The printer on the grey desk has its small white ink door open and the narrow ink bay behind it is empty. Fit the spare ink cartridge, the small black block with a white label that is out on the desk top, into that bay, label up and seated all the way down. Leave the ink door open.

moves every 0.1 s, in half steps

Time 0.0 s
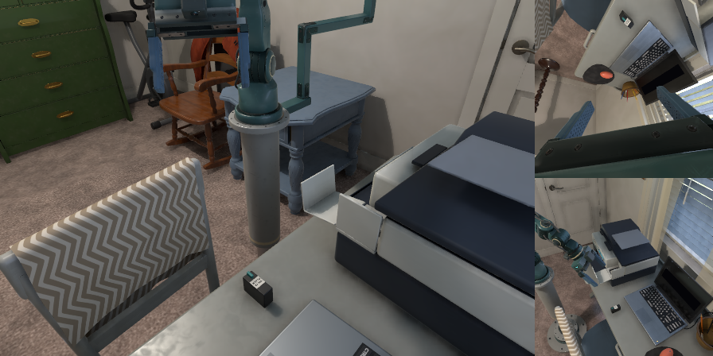C535 R474541367506578438600500509110

hold
R503510497499488507500
R508524492498470520500
R510542489495448535500
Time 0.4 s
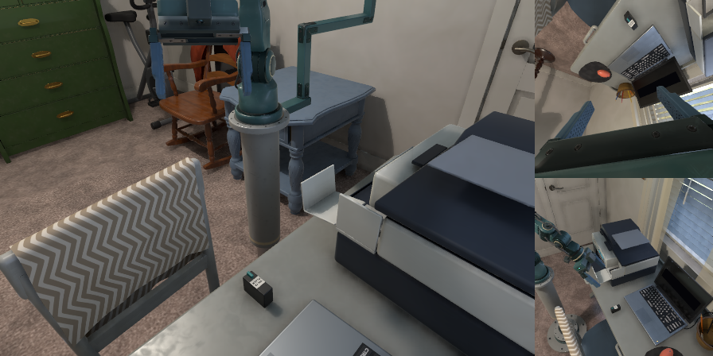C535 R475545366507578438597510523110

R515552485493432544500
R515560485490424548492
R517562484488422549500
R515562485486422549482
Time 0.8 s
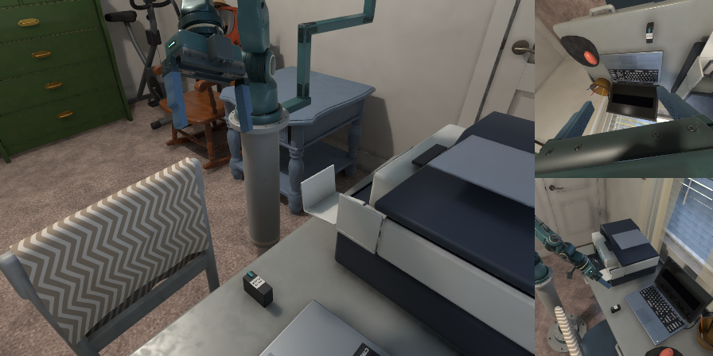C535 R478557363515577438562542566102

R518562486485424550500
R516562487484424548490
R516560487483424547500
R512560486481426547489
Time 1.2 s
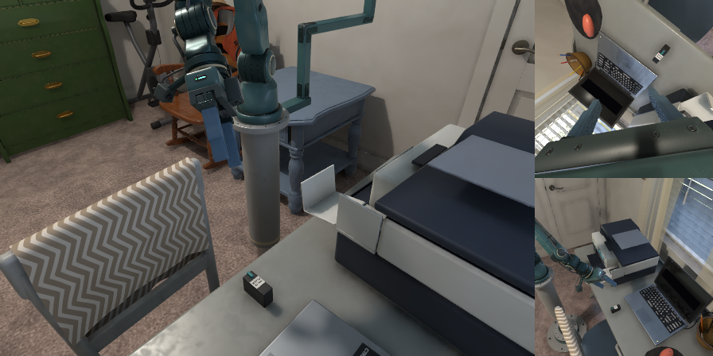C535 R481570360523575438501563577073

R512562488481426547500
R513562490481426547500
R513562490479426548491
R511562491479426546500
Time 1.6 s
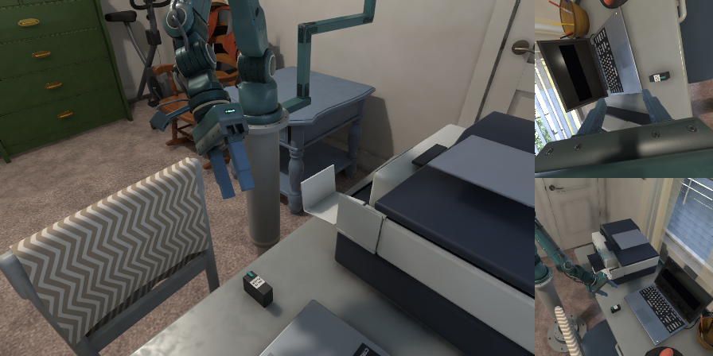C535 R484582358529575440449565557062

R511564491479424546494
R510564493479426546500
R510564493479426546500
R508564494476426545500
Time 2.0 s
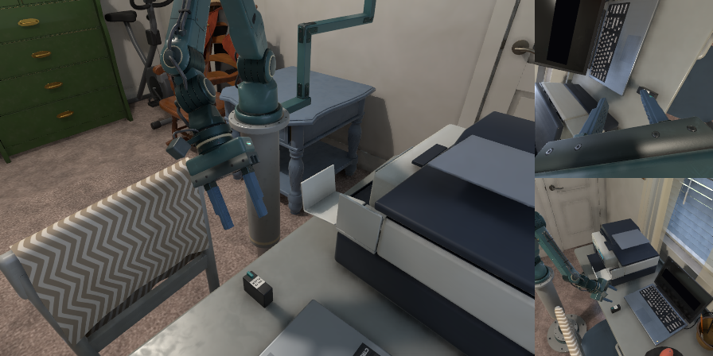C535 R486597356535577446410543502056

R507564495476426545500
R506564498475428543500
R506558498475432539503
R504548498479442531500
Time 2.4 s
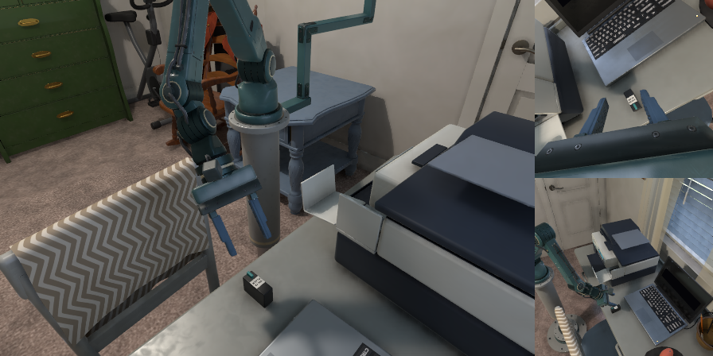C535 R488610356539578451414511450056

R502536499484458522500
R502524499489472516500
R500512500494488507496
hold
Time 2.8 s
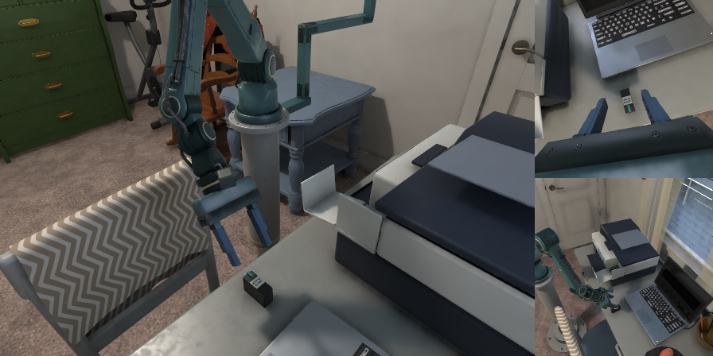C535 R488614356540578452423500436059

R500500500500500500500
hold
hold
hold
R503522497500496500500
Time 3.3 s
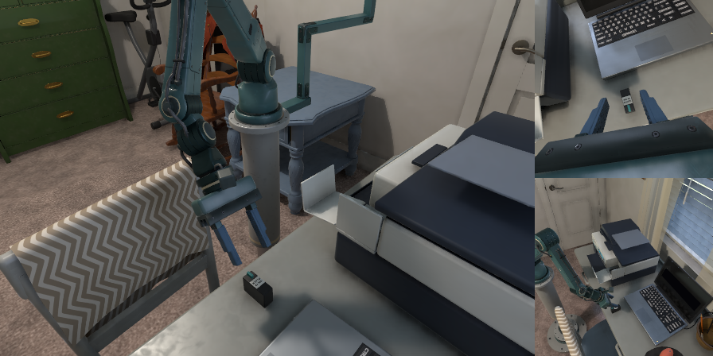C535 R488614355540578452423500436055

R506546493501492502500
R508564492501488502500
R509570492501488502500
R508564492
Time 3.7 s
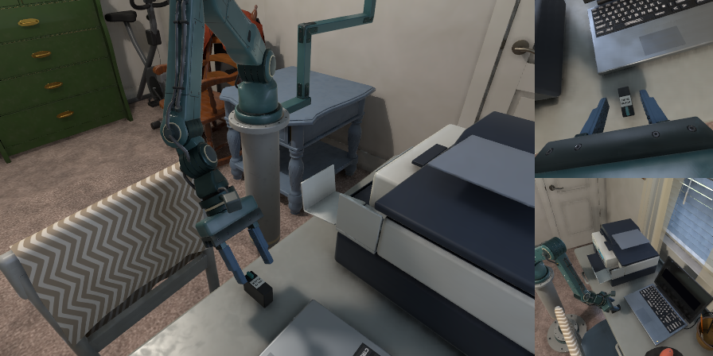C535 R489624354542579455428500431055

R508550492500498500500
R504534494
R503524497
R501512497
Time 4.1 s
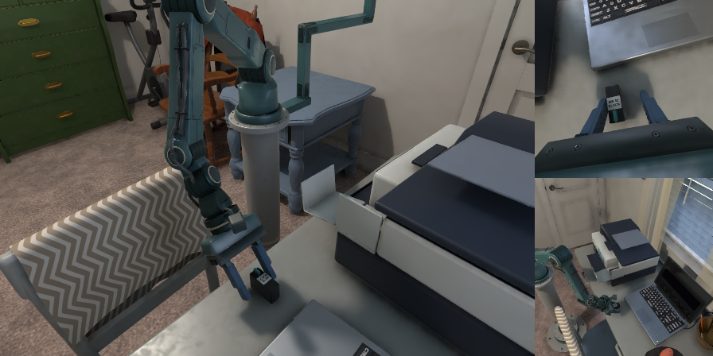C535 R490634353543579456429500430055

hold
R500500500
hold
R503500501
R514498507497500497500
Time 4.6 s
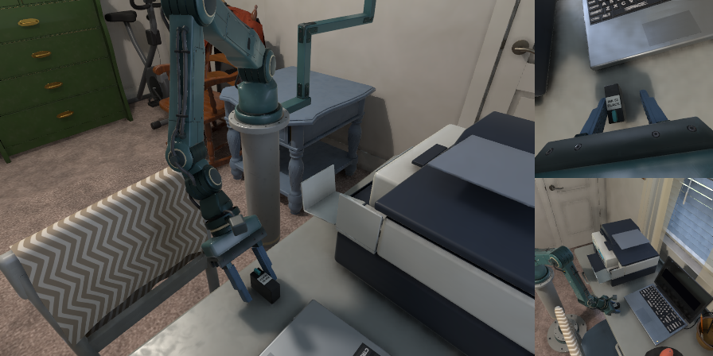C535 R491635353543579456429500430055

R524498511496500495500
R519500509496500495500
hold
hold
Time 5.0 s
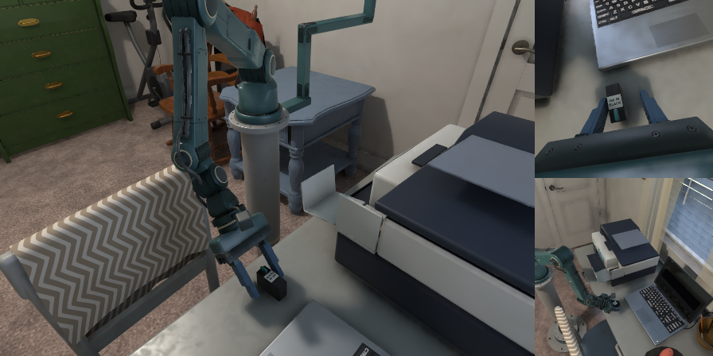C535 R494635354545576454429500430055

hold
R513500505500496500500
R524500509500492500500
R518500507
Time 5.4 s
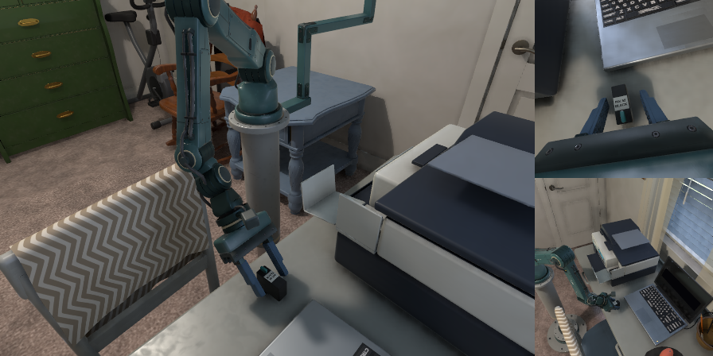C535 R497635356547576456431500427055

R506500504
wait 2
R500500500500500500460
R500500500500500500460
R500500500500500500460
hold
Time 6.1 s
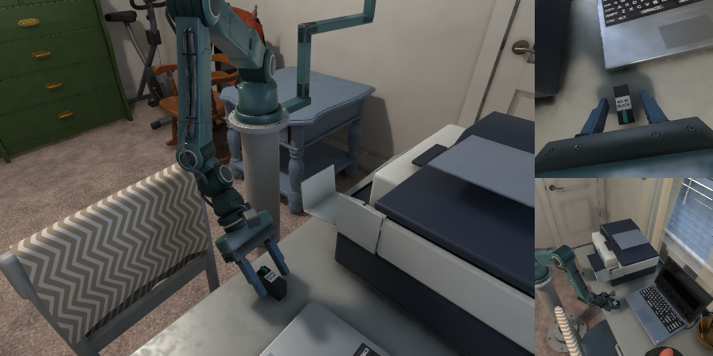C535 R497635356547576456431500427055

hold
R500500500500500500464
hold
hold
R500496500
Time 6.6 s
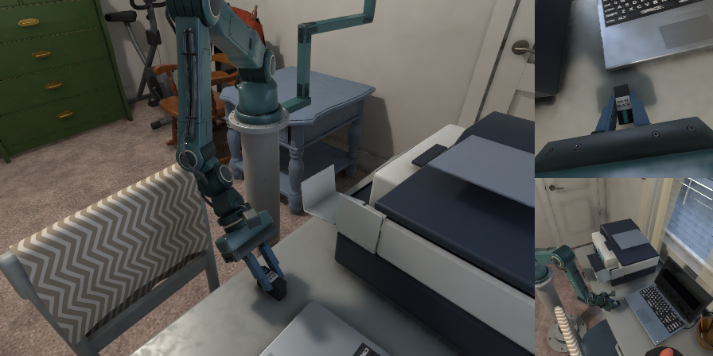C535 R497635356547576456431500427023

R502480499
R503462501
R510438502
R517422504
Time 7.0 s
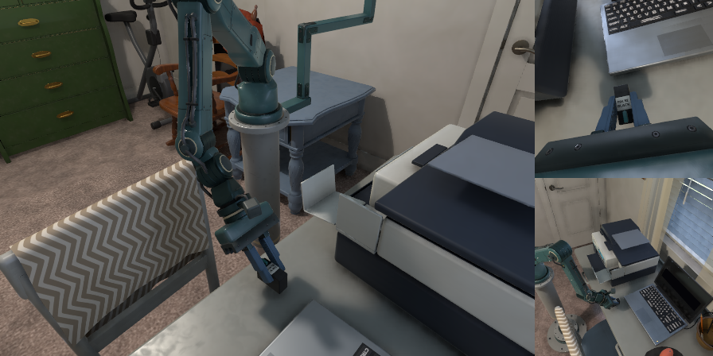C535 R498629356547576456431500427023

R525426507
R525442509
R515466504
R505488502
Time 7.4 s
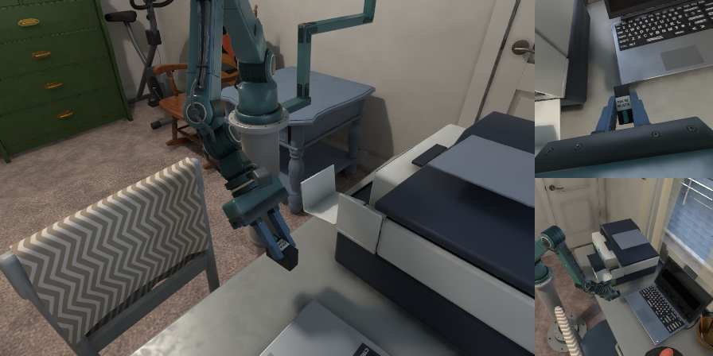C535 R503615357547576456431500427023

hold
hold
R505472502
R513442505
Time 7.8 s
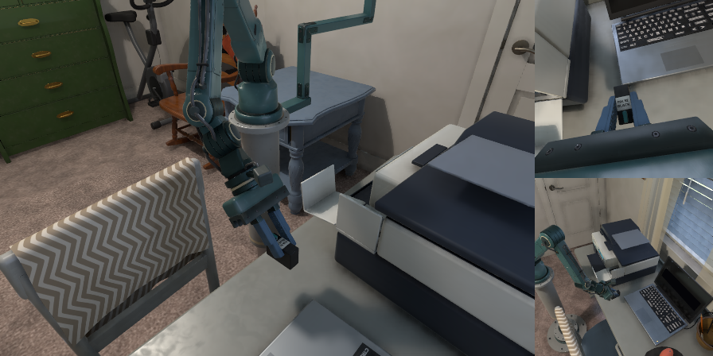C535 R503613358547576456431500427023

R522418510
R531408517500502500500
R541406524500504500500
R549412529500504500500
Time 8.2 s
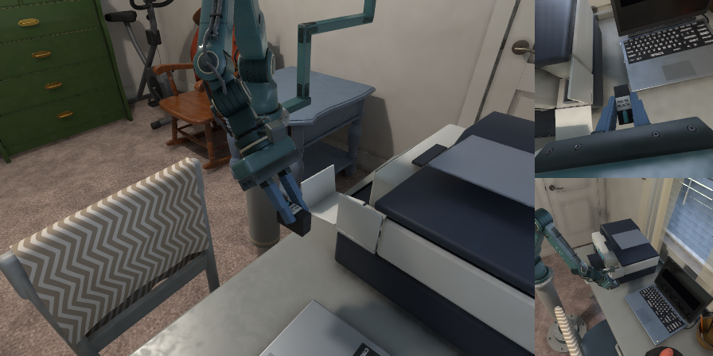C535 R509594361546576455430499428023

R563422534502504499500
R571436539502506499500
R582458543500508500500
R589482544500506500500
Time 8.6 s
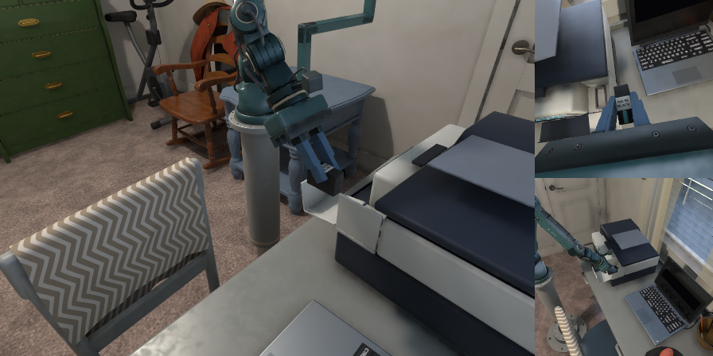C535 R521581368544577454428500431023

R588514538500504500500
R583542532500504500500
R565560520
R546566506
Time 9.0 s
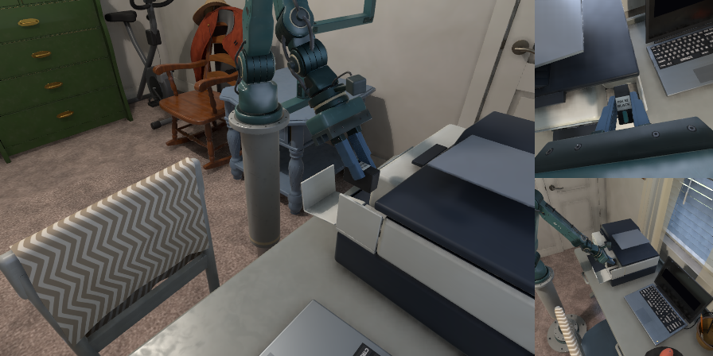C535 R540588376542577452425500434023

R527560497
R513548494
R506526498
R502508499
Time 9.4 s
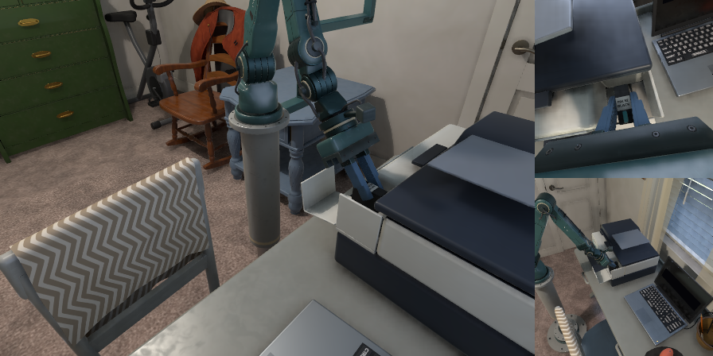C535 R544598376542577452425500434023

hold
hold
R507510491
R514522483
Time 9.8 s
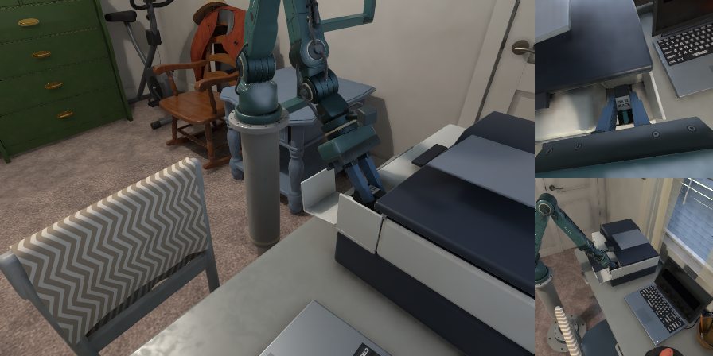C535 R545599375542577452425500434023

R513526486
R506522493
R502520499
R502518499
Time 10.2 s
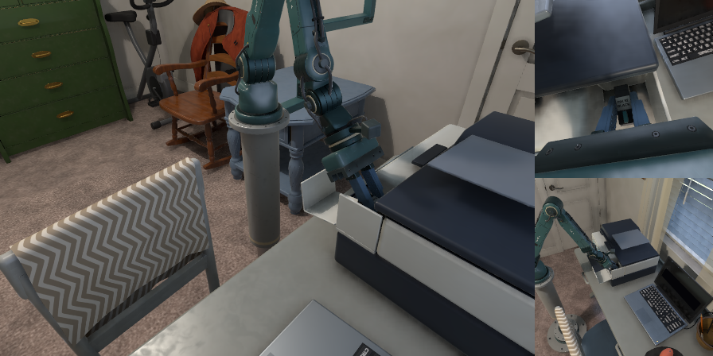C535 R547604373542577452425500434023

R500518500
R500520500
R500520500
R500518500
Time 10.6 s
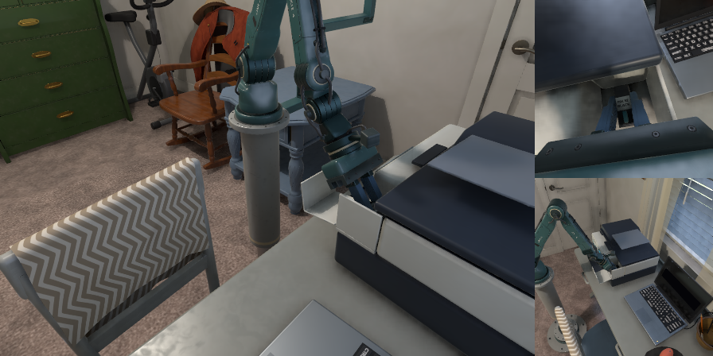C535 R547608373542577452425500434023

R500514500
R500508500
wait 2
R498506501500502500526
hold
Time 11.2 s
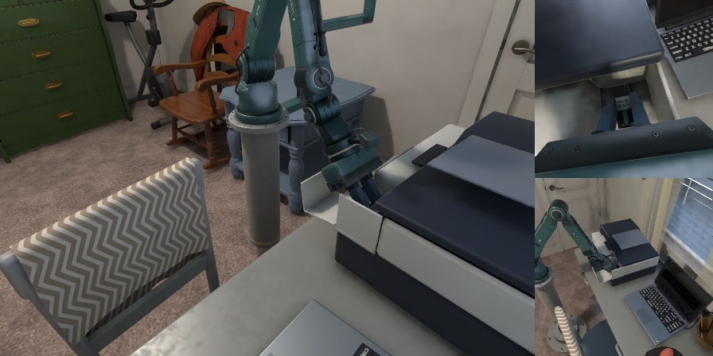C535 R547609373543576451425500434023

hold
hold
hold
hold
R499490503
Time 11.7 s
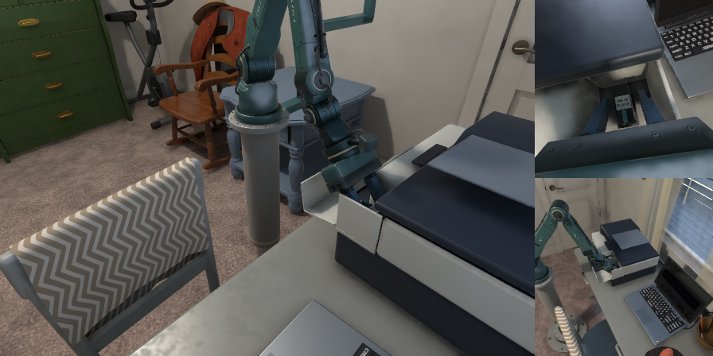C535 R547610373542576451425500434049

R498472505
R491452510
R483438521
R475430528498500496500
